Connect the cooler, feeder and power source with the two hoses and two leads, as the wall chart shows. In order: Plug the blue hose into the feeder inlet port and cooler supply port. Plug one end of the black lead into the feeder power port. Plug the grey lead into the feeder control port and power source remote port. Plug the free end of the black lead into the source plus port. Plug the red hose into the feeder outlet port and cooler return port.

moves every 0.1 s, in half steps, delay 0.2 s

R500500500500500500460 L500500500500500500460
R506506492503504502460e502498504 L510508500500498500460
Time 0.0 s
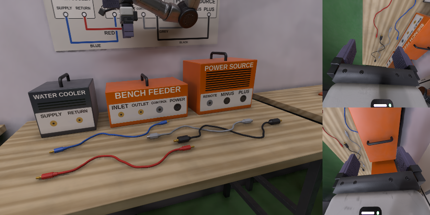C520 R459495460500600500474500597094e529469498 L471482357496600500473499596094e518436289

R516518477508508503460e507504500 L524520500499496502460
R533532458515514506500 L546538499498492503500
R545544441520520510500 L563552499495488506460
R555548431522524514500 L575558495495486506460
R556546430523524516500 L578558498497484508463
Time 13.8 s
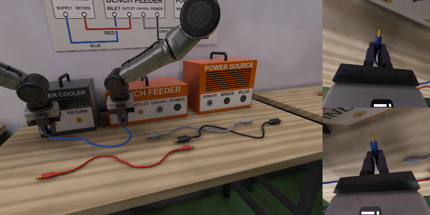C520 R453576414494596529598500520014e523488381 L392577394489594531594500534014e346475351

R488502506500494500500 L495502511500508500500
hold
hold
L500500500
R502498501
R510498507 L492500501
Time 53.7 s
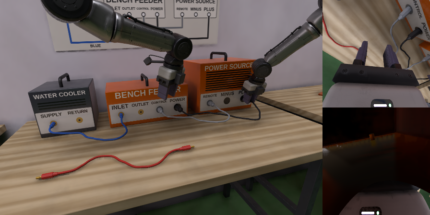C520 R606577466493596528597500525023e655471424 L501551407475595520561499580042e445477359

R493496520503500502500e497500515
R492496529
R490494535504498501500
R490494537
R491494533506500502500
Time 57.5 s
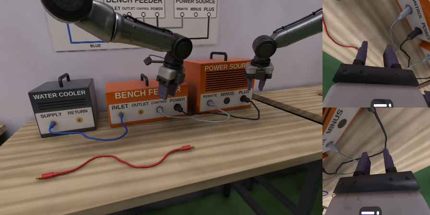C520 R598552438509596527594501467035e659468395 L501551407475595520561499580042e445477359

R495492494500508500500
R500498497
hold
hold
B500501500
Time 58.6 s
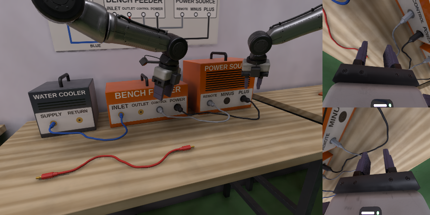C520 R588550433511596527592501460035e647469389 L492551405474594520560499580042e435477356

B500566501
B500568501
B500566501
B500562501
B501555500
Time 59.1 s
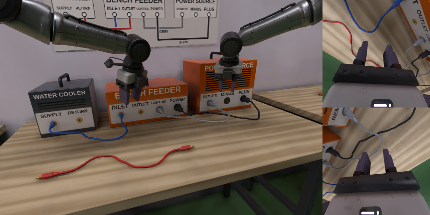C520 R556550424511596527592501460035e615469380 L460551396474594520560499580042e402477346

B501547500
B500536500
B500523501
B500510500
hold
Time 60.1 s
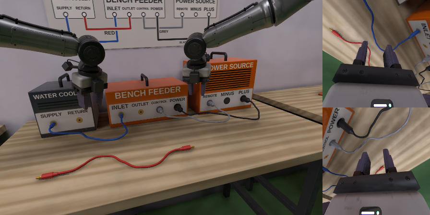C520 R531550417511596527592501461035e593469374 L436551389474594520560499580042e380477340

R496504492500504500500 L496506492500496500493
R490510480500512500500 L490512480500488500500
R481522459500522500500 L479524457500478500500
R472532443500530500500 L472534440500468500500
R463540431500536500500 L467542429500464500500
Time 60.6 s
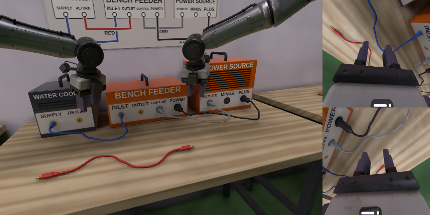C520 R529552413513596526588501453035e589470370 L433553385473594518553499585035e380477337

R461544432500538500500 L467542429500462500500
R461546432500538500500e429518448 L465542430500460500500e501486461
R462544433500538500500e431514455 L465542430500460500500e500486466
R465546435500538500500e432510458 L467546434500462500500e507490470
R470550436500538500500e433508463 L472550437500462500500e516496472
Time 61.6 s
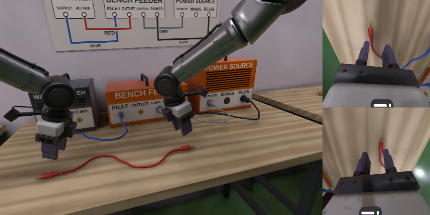C520 R513574381526596513543501410035e556477348 L417577353467594498490499600035e385472320

hold
R500500500
L500500500
hold
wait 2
R503500500
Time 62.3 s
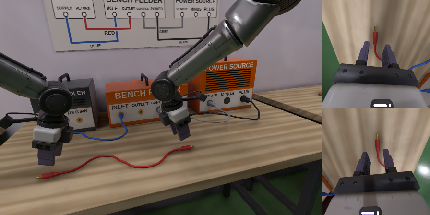C520 R513576380526596512540501408035e554477348 L417578352467594497487499599035e386472318

hold
hold
hold
R498520499500510500500 L497520500500490500500e522508496
R498540499500520500490 L497540500500480500490e545516493
R497554500500522500500 L501552498500480500500e558522498
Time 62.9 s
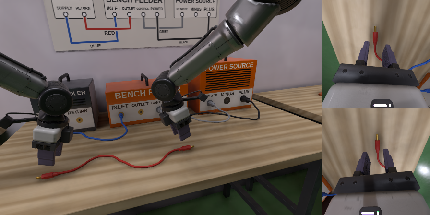C520 R513577380527596511537501407035e553477348 L416579352467594496485499599035e388473318

R499554502500516500500 L504552498500484500500e558522502
R500542500500510500500 L502540497500490500500e541518508
R500526500 L501526498
R500514500 L498512499
R500506500499500502475 L500508500500500500475
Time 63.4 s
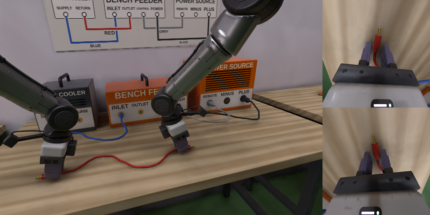C520 R513589380528596508525501403025e545481353 L416590351468594492473499596025e400478319

R503502500 L498502499
R506500502500500500500
L497502500
hold
hold
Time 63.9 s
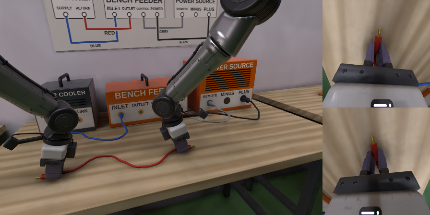C520 R514589380528596508525500403014e545481354 L416591351468594492472499596014e400478319

hold
R499492502500498500500 L497492500500502500500
R499482502500496500500 L498480503500504500500
R494466505500488500500 L500466507500512500500
R491456513500478500500 L502456514500522500500
R482454524500468500500 L501456523500532500500
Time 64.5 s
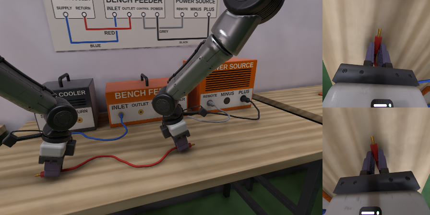C520 R513586380527596509529500404014e548480352 L416587352468594493476499597014e397476318

R476456527500464500500 L499460529500538500500
R472458532500462500500e525502513 L496462532500540500500e459488509
R470458530500460500500e523504519 L497462535500540500500e456488513
R471462533500460500500e519506521 L495462538500540500500e459490515
R466468530500460500500e512506521 L497466538500540500500e464490516
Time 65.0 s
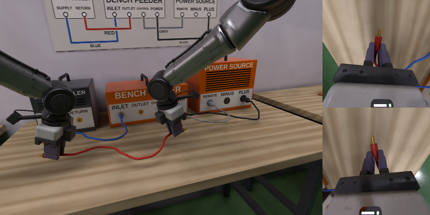C520 R507574388523596517558500418014e554480353 L416576359467594504509499600014e388473318

R462476532500460500500e504510528 L498474543500540500500e468494524
R457484535500462500500e495514534 L500482552500540500500e473500530
R456492537500462500500e492516539 L500488554500538500500e477504535
R455496539500462500500 L501492553500538500500
R455498539500462500500 L503496554501540498500
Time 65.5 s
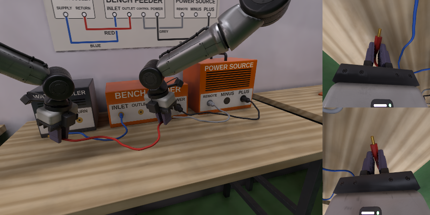C520 R496568396516596524583500444014e555483361 L416570371471594515543499590014e380472324

R453498540500462500500 L502498556501540498500
R455498539500460503500 L502496556500540500500
R459498537499460502500 L499494556500540500500
R460498535500460500500 L500496554500540500500
R454500536500462500500e484512553 L498500553500540500500
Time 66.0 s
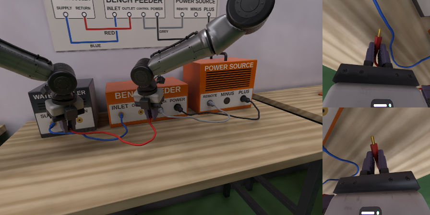C520 R485568406506596528597501476014e551486372 L416569385478594524572499569014e375473334

R458510541500462500500 L498512553500540500500
R467522548500460500500 L496524556500540500500e490506557
R476532550499462502500 L494534555498538499500e495508561
R479536546499464502500 L492538551498536499500e499508556
R484528535500474500500 L493530537500528500500e502506541
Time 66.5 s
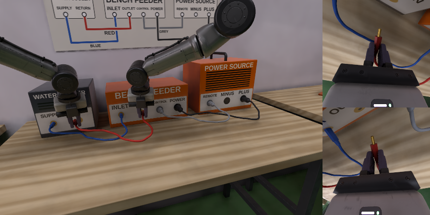C520 R475572417496596529599500511014e546489386 L415573399488594530592499539014e373474347

R487518521500484500500 L495518524500518500500
R492508507500492500500 L499506509
L500502503
hold
hold
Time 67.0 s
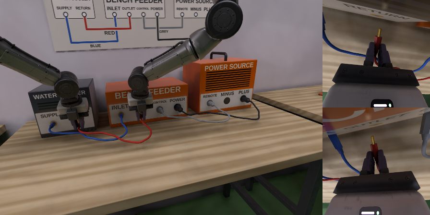C520 R472576422492596528597500525014e543489393 L414578404493595532597499526014e373475353

R508498506 L490498503
R515498513 L482498504
R513498517 L481500509
R504500518 L489502512
R499500514 L495500514
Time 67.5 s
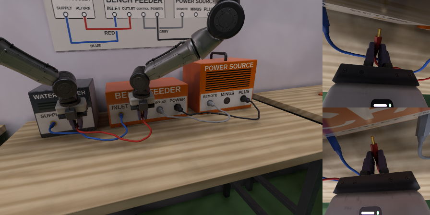C520 R474576424492596528597500525014e545489393 L412578405492595532597499526014e372474354

R498500513 L498498513
R496500509 L496498512
R496500512 L495500514
R495498516 L494500518
R495498521 L495500521503500500500
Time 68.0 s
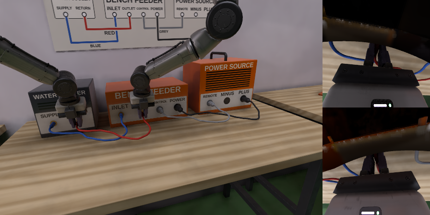C520 R473576428492596528597500525014e544489395 L410578408492595532597499526014e372474356

R495496521 L494498518
hold
hold
hold
R495496516504500501500 L495498516
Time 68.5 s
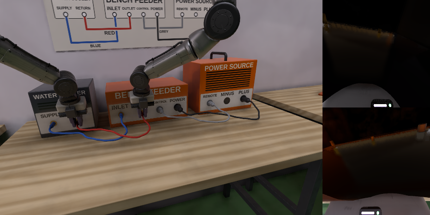C520 R473576429493596527597500525014e543489397 L410578410493595532597499526014e372474357

R494496525 L494498525503500502500
R491496533 L492496531
R489494539506500502500 L490496537
R491494540 L492496539504500501500
R491494536 L491496536
hold
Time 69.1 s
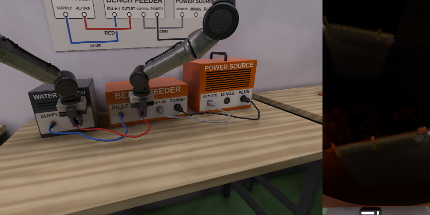C520 R472576431493596527597500525014e542489398 L409578412492595531597499526014e372475359

R492494531 L494496528
R498494513503500502500 L497498510503500500500
R502494497502500501500 L502500494
R503496492e509500494 L503500490500500500500e496498495
hold
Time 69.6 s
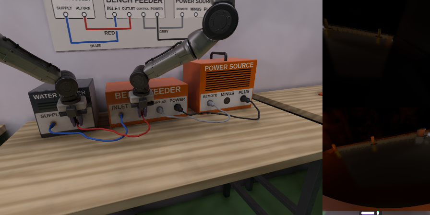C520 R472576431492596527597501525014e543489397 L409578412493595532597499526014e372475358

hold
R503496492
R503496492500500500515 L503500490500500500515
R502498494 L503500492
R501498496 L502500494
R500498497 L501500496
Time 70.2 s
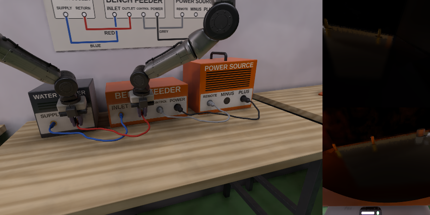C520 R472576431492596528597501525014e543489398 L409578412492594532597499526014e372474358

hold
hold
hold
hold
hold
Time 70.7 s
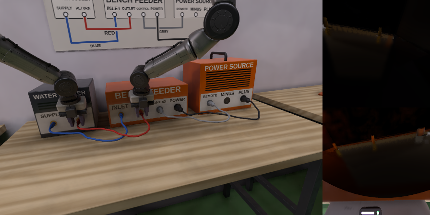C520 R472576431492596528597501525029e543489398 L410578412492594532597499526029e372474358

R500492493 L502492494
R503480485 L505478486
R507462473 L509460474
R512448467500500500540 L511444464500500500540
R512434459500500500540 L512432459500500500540
R513428458500500500540e543492475 L512426457500500500540
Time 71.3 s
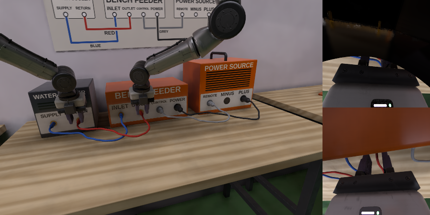C520 R474567425492596528597501525029e549489394 L412568406492594532597499526029e368471353

R512426457500500500540e540492475 L511426454500500500540
R512432457500500500537e533492475 L510428453500500500540
R509446464 L507446463
R505464479 L504466478
R504482495 L502484494
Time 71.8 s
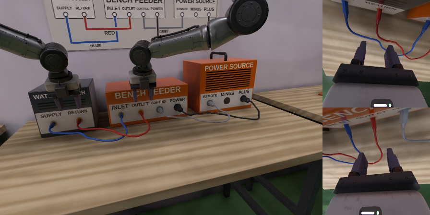C520 R476551415492596527597501525060e559487387 L414552395493595532597499526057e360463344

hold
hold
R500500500
hold
hold
